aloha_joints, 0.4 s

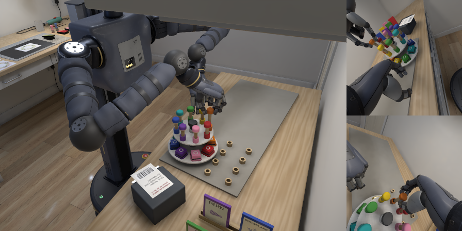R joints 71 37 -59 116 66 -79 27, 502 -55 979, 2 3 -100, 72 70 3, 17, tips 15 30 124, 24 62 126, 6 63 125, -10 42 56, -22 42 51. L joints 90 50 -104 138 53 -52 46, 372 65 876, 0 0 -100, -58 81 0, 41, tips 16 -19 124, 23 -74 125, 6 -75 125, -10 -41 66, -22 -38 59. Torso joints 629. Base. Camera 838 -717 1479, -49 66 -58, 82 57 -4
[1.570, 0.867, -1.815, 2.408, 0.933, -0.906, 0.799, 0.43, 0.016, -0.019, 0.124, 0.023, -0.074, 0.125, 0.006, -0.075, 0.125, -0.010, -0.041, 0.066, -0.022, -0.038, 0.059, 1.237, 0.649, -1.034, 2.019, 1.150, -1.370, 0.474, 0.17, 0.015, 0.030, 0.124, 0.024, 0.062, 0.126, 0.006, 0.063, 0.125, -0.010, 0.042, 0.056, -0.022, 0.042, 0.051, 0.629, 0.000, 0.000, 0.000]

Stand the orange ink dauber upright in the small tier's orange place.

[1.570, 0.867, -1.815, 2.408, 0.933, -0.905, 0.799, 0.43, 0.015, -0.019, 0.124, 0.023, -0.074, 0.125, 0.006, -0.075, 0.125, -0.010, -0.041, 0.066, -0.021, -0.038, 0.059, 1.214, 0.655, -1.034, 2.019, 1.136, -1.342, 0.472, 0.02, 0.017, 0.047, 0.119, 0.023, 0.052, 0.123, 0.005, 0.055, 0.122, -0.010, 0.042, 0.057, -0.021, 0.042, 0.051, 0.629, 0.000, 0.000, 0.000]
